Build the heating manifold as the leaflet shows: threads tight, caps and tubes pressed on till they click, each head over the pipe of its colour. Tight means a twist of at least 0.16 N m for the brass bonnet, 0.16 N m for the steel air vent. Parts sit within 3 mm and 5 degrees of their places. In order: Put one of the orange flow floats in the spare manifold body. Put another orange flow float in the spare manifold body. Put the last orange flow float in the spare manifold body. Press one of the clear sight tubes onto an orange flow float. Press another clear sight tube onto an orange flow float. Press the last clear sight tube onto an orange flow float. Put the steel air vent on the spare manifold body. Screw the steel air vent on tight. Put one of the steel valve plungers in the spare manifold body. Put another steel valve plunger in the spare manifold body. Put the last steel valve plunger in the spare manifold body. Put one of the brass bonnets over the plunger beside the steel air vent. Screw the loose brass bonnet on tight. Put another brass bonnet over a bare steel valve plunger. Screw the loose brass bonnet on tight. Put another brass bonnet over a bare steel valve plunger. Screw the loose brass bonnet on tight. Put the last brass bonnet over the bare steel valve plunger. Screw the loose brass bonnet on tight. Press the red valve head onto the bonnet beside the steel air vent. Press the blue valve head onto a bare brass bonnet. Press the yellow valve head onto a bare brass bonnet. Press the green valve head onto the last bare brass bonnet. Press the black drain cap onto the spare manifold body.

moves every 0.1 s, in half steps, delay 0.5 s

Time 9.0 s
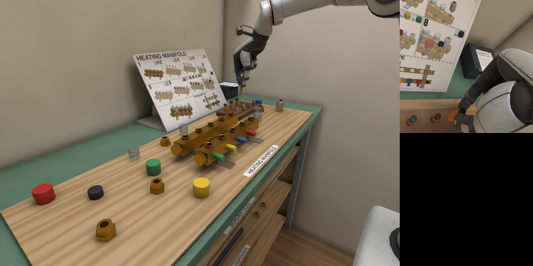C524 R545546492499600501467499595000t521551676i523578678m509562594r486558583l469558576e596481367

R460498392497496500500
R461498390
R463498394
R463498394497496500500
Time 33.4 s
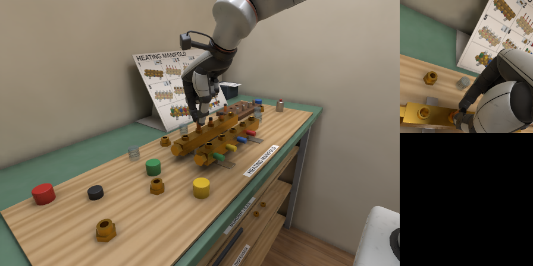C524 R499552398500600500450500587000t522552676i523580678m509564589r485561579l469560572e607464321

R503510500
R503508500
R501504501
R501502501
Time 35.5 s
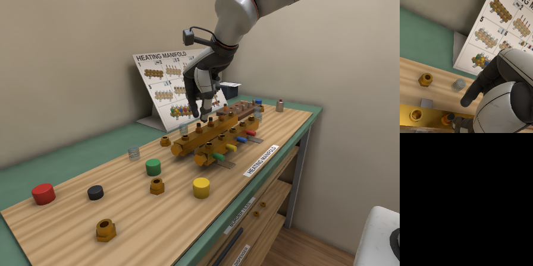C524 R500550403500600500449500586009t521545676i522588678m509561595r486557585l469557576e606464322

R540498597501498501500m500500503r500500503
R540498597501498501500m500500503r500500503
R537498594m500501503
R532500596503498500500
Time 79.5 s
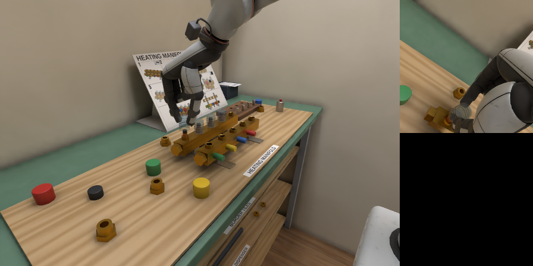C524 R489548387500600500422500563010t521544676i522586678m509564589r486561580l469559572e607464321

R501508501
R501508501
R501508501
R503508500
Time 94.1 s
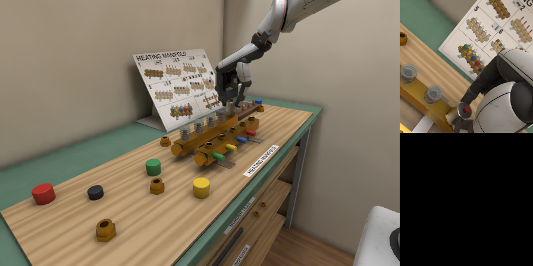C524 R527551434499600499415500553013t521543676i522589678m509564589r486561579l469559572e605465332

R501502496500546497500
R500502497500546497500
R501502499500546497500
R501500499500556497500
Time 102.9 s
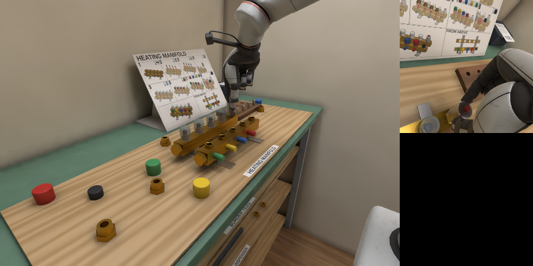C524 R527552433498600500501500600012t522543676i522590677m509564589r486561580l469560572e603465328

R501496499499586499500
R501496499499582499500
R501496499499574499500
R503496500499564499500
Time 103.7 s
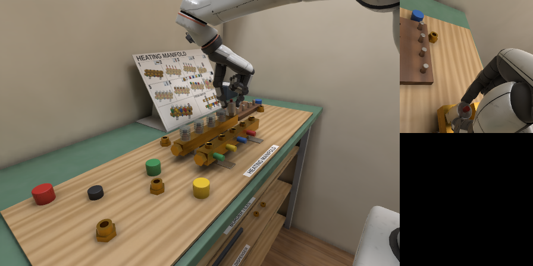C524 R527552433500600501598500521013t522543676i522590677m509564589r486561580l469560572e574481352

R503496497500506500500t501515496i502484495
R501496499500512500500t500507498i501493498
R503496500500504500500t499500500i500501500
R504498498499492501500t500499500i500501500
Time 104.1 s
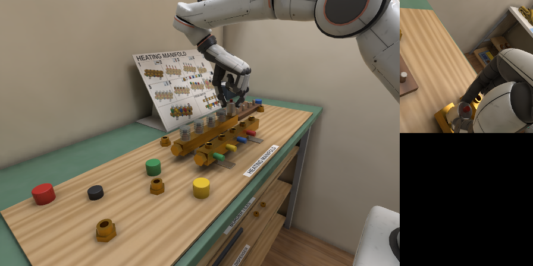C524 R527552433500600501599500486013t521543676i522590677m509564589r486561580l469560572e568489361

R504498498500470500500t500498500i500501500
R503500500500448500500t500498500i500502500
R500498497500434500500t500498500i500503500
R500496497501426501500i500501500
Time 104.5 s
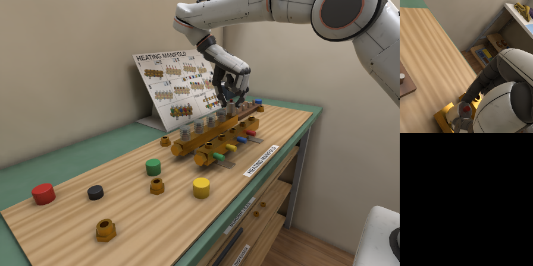C524 R527552433501600500598499481013t521543676i522591677m509564589r486561580l469560572e567491362

R501496499501418501500t500498500m500500501r500500501l500500501
R501498499501412501500t500498500i500501500m500499507r500498506l500499502
R501498496501410501500t500498500i500502500m500497510r500498505l501497507
R501496496503408503500i500503500m500499507r500497509l502495507
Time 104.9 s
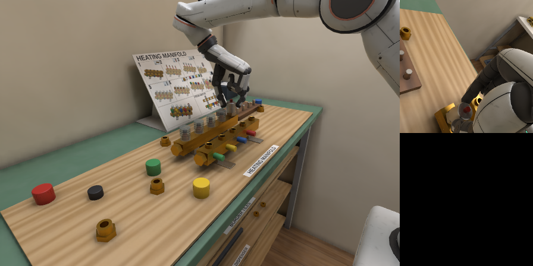C524 R527552433501600500600499503017t521540676i522592677m509564589r486561580l469560572e570486357

R503496497502404504500l501498507
R503498497502404504500m500500503r500499507l500500504
R503498497502408504500t500499501m500500503r500500503l500501504
R503496497502424504500r500500503
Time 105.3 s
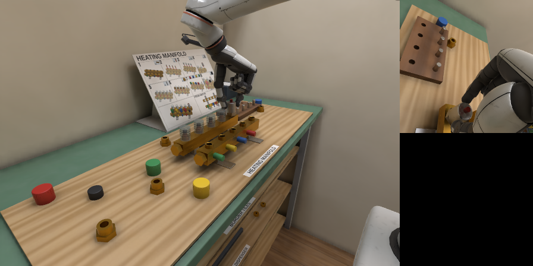C524 R527552434501600499581500559019t521538676i522594677m509563591r486560581l468559573e581474344

R504496498502436504500m499500503
R503498500502444504500m499500503
R503498500502448504500m500500503l501499501
R503496500502452504500m500501503
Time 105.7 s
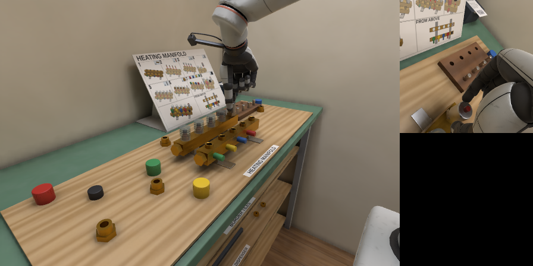C524 R527552433501600499522501598021t521537676i522597677m509562598r486557590l469556581e598466332

R503498500500454503500m500501503
R503498500500454503500
R501498501500454503500
R503498500499454501500
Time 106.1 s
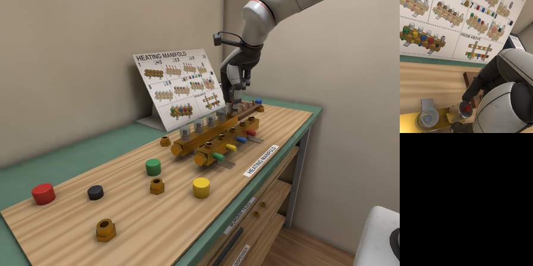C524 R527552433501600499470501595022t521536677i522597678m509561602r486557593l469556584e606464327

R501500499499452501500
R500498500499452501500
R500500500497450503500
R500500500497444503500
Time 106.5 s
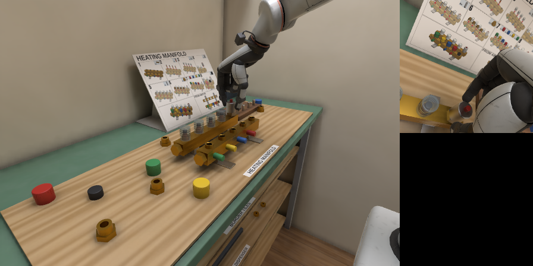C524 R527552433501600500438500579022t521536677i522598678m509562605r486557593l470555585e607464327

R503500500499436501500
R503500500499430501500
R500500500497424500500
R501502501497416500500
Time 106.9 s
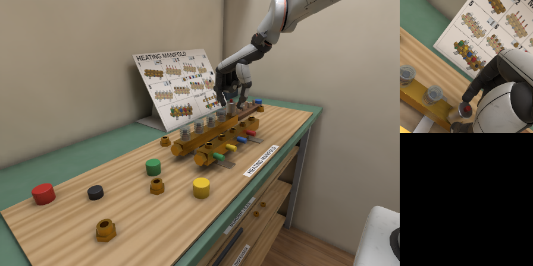C524 R527552433501600501415501552022t521536677i522598678m509562605r486557593l470555585e605465332

R500502500496412499500
R501502499496414499500
R501500499496418499500
R500500500494432498500
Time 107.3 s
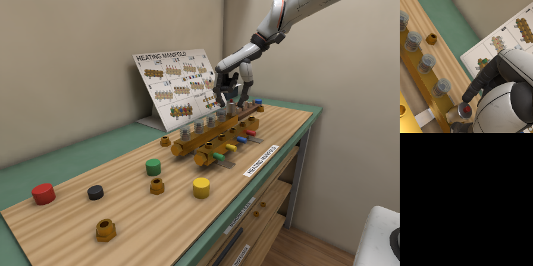C524 R527551433500600501400500508022t521536677i522598678m509562605r486557593l470555585e602468342

R499502499496452496500t500506500i499498501
R500502497497472497500t501512500i500492501
R500500497497486497500t500506499i500489500
R501500499497494497500i500493500
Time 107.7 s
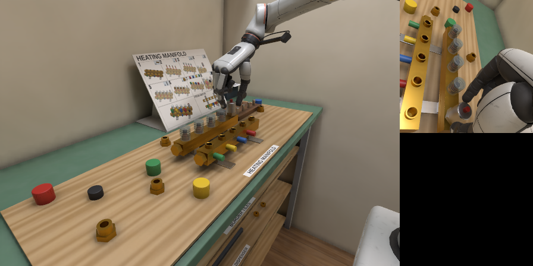C524 R527552433499600502415500447022t521536677i522598678m509562605r486557593l470555585e594477360

R500500497499506499500t500504499i500496499
R501498499500530500500t501514497i501490497m500500497r500500498l500501498
R503498500500556500500t502521495i503483495m500499495r500500496l501500496
R501498499500574500500t503523493i503480493l501501496
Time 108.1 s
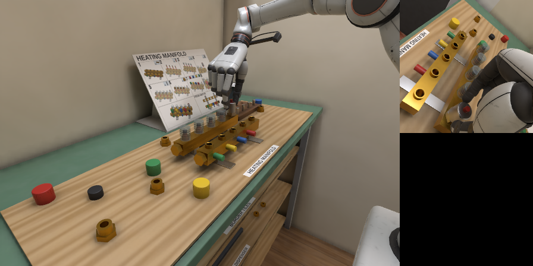C524 R527552433499600501442500419017t521541677i521596679m509562605r486557593l470555585e588485370

R501498499501586501500m500500495r500500496l501501496
R503498497503590503500m500500495r500500496l501501496
R503496497503590503500i503480494r500500496
R501496499503584503500m500500496r499501496l500501497
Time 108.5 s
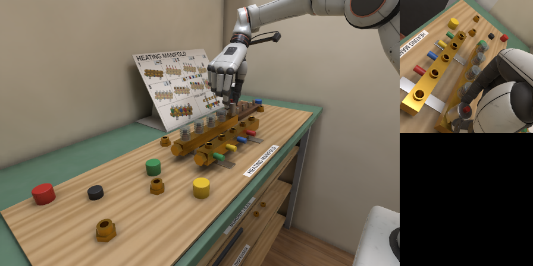C524 R527552433500600500436500423013t520542677i522591678m509562605r486557593l470555584e588484369

R501496499506576502500t504521494m500500496r499501496l500501497
R500496497506570502500
R500496497504564501500m500500496r500501496l500501497
R500496497504554501500
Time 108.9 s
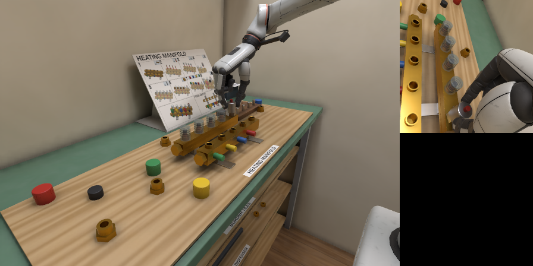C524 R527552433501600498404501473011t520544676i522590678m509562598r486557588l470557579e597473355

R501496499503550500500m500501497r500502498l500501498
R501498499503548500500
R501498499504546498500m500502498r499502499l500501499
R500498497504544498500
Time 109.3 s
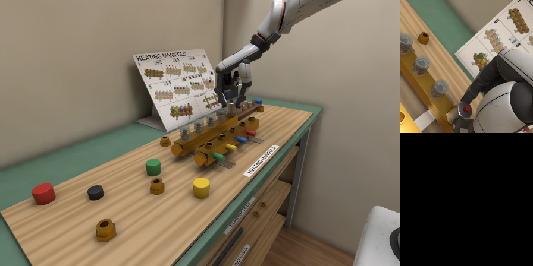C524 R527552433500600498405501532011t521544677i522590678m509562593r486558583l470558575e603467338

R500498497501544499500
R501498499501546499500
R501498499501546499500
R501498499501548499500
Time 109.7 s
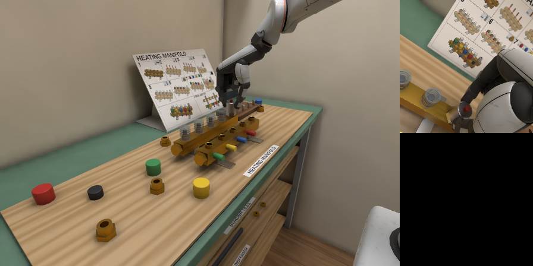C524 R527552433499600498425500566011t521544677i522590678m509563590r486559581l469559573e606465330

R501498499501552499500
R501498499501554499500
R501498499500560497500
R500498500500576497500
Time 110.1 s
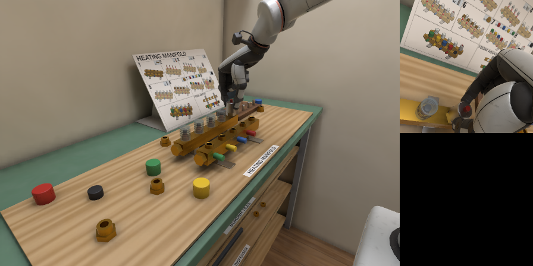C524 R527552433499600499452500587012t521544677i522591678m509564589r485560580l469560572e607464326

R500498500500590497500
R500498500500594497500
R501498501498592496500
R500498500498592496500
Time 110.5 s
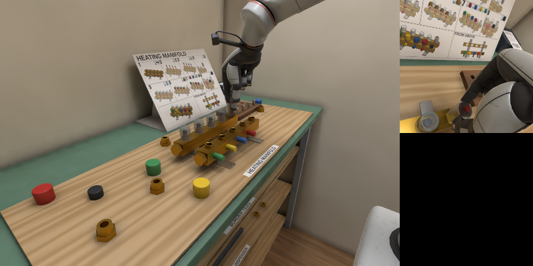C524 R527552433498600500488500599012t521544677i522591678m509564589r485560580l469560572e605464327

R500498500498590496500
R501498501497584497500
R501498501499582499500
R503498500497576500500
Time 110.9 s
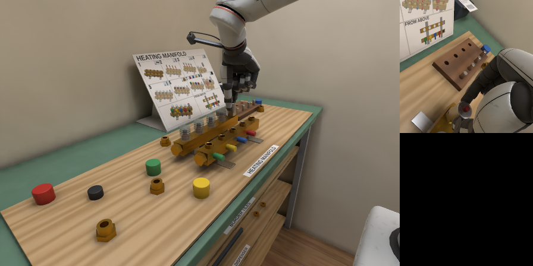C524 R527552433498600501549500587012t521544677i522590678m509564589r485560580l469560572e593468335

R503496500497566500500
R503496500497552500500
R503498500497528500500
hold
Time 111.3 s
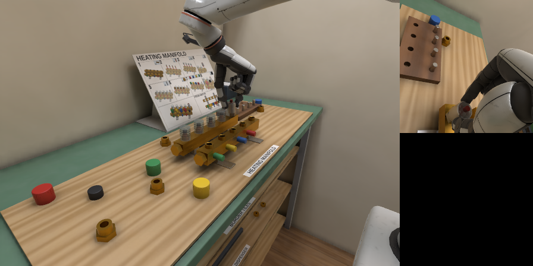C524 R527552433500600501593500538012t521544677i522590678m509564589r485560580l469560572e577478348

hold
hold
hold
hold
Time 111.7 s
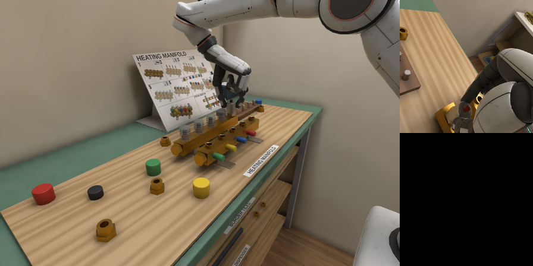C524 R527552433500600501599500489012t521544677i522590678m509564589r485560580l469560572e568488360

R504496498
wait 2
R504496498500506500500t503515496i502486496
R503496500500510500500t501504499i501496499
R504498501500504500500t500499500i500501500
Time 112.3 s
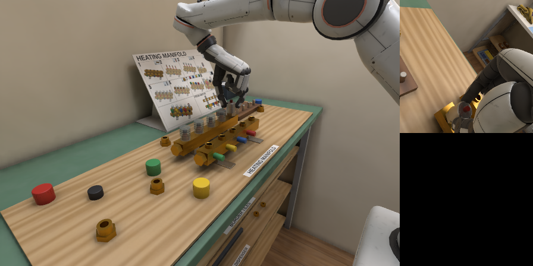C524 R527552433500600500599500485012t521544677i522590678m509564589r485560580l469560572e568490361

R506498500500492500500t500499500i500501500
R504498498500470500500t501499500i500502500
R501498499500448500500t501499500i500503500
R501498499500434500500t500495499i500506500m500500503r500499502l500499502
R500498497501426501500t499495499i499504500m500498509l501497504
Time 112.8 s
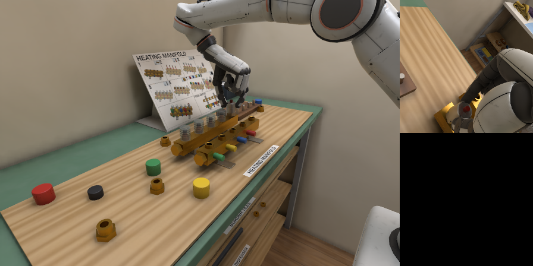C524 R527552433500600500598500481013t521543677i522591678m509564589r485560580l469560572e567491362

R501498496501420501500m500497511r500498509l501497508
R501496496501414501500t500499500m499498511r500499506l501499504
R500496497503410503500r500499504l500500502
R501496499503404503500t500501500r500500503l500500502
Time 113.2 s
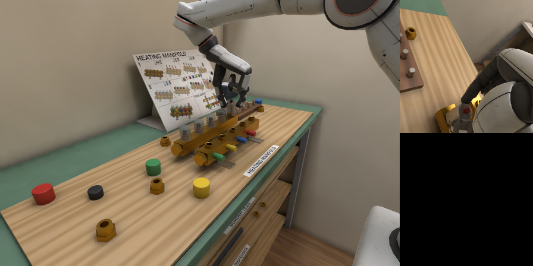C524 R527552434501600499600500510018t522539677i522593678m509564589r485560580l469560572e570486357

R503496497503404503500m500501503
R503498497502404504500r500500503
R501498496502408504500m500501503r500500503l501500502
R503496497502422504500r500500503l501500502
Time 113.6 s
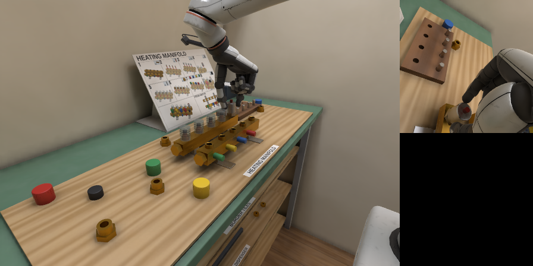C524 R527552434501600499576500565023t521535676i521597678m509561601r486558587l469557579e581474345

R503496497502440504500l501500502
R503496497502446504500r500499502l501499502
R503498500500448503500
R503496500500450503500
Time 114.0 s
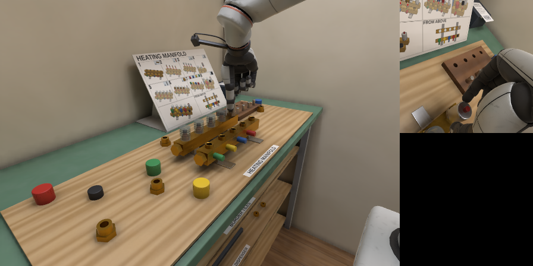C524 R527553433501600499513501599023t522535676i521598678m509561604r486558590l469557581e598466332

R503498500500454503500
R503498500500456503500
R500500500500458503500
R500500500500454503500
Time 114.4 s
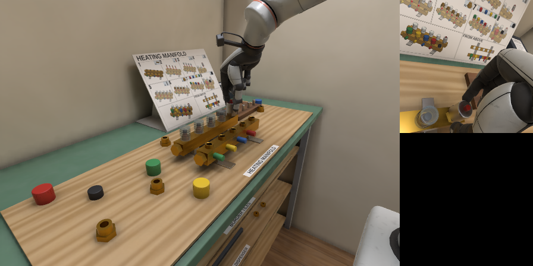C524 R527552433501600500467501594023t522535676i521598678m509562605r486557594l470556584e606464326

R500498500499452501500
R501496501497452503500
R500498500497452503500
R501500499499446501500
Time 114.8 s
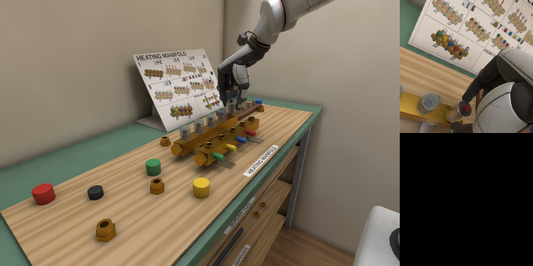C524 R527552433501600500436501577023t522535676i521598678m509562605r486557594l470555584e607464327

R501500499499436501500
R500500500497432503500
R499500501496424502500
R501500501497420500500
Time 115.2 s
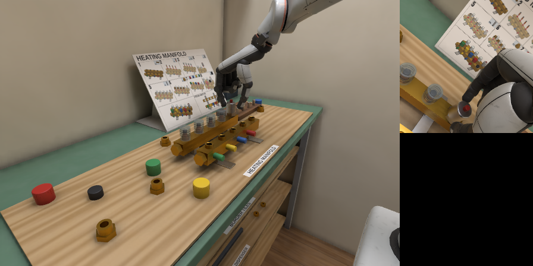C524 R527552433501600500413500550023t522535676i521598678m509562605r486557594l470555584e606465331

R500500500497416500500
R501500499496414499500
R500500500496416496500
R499500499497428497500
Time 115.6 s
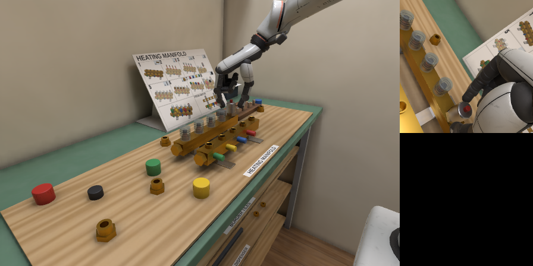C524 R527552433500600501400500503023t522535676i521598678m509562605r486557594l470555584e602468342

R500500497496446499500t500502500i500496500
R500500497494470498500t500508500i501490500
R499500499496484496500t500511500i501488500
R500500497497492497500t500510500i500497499
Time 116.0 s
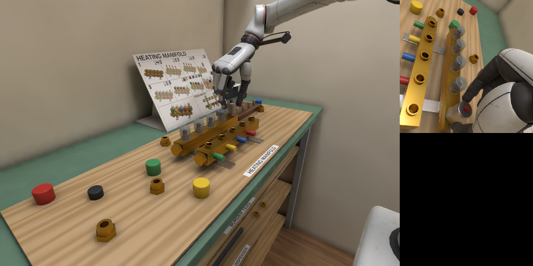C524 R527552434499600502418500443023t522535676i521598678m509562605r486557594l470555584e595476360

R501500499499502499500t500500499i500495498m500500499r500500499
R501500499499526499500t501507497i502488496m500500496r500500496l500501497
R503498497500552500500t502514495i503480494l501500496
R504498498503572500500t502516495m500500495r500500496l501501496
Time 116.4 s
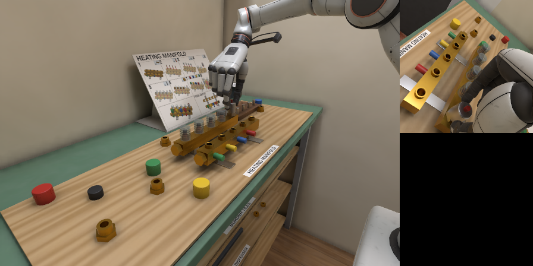C524 R527552433499600500442500418016t522540676i522593679m509562606r486557594l470555584e588485370

R504498498501584501500t502518495i502480494m500500495r500500496l501501496
R504496498503590503500r500500496
R504496498503592503500m500500496r500501496l500501497
R504496498504586501500m500500496r500501496l500501497
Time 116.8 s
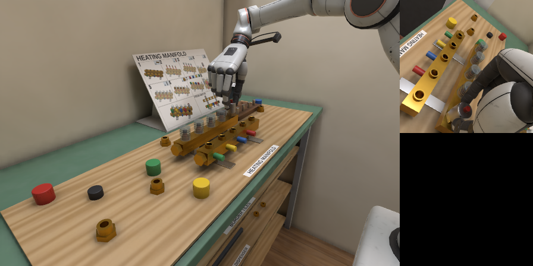C524 R527552433500600499434499425013t521542676i522590678m509562603r486557592l470556583e588485370

R504496498504578501500t503517495m500500496r500501496l500501497
R504498498504572501500m500500496r500501496l500501497
R504496498504564501500m500500496r500501497l500501497
R504496498506556500500
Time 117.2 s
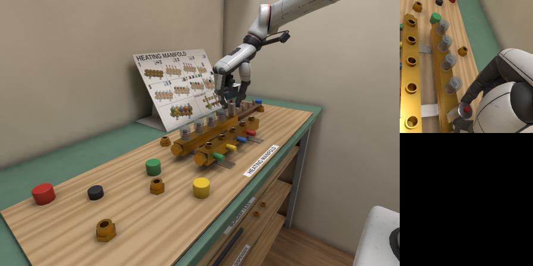C524 R527552433501600498403501478012t521543676i522590678m509562598r486557587l470557578e597474356

R504498498504550498500m500501497r499502498
R504498498503548500500
R504498498503548500500
R504498498501546499500m500501499r500502499
